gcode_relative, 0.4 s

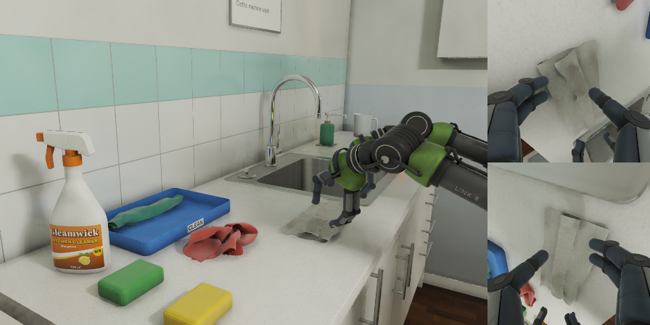R 655 -78 68, 40 16 -90, -84 -33 -43, 56, tips 0 -37 146, 12 36 147, -12 36 147. L 633 108 69, 41 -16 -90, 83 -33 44, 55, tips 0 37 146, 12 -36 147, -12 -35 146. Base. Camera 339 912 381, 53 -82 -24, -84 -55 1

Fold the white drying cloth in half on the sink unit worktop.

T1 G91 G1 X9.6 Y16.5 Z-19.6 A-1.9 B4.0 C0.4 S56.2
T2 G91 G1 X20.3 Y-21.3 Z-16.1 A1.6 B3.6 C-0.8 S55.4
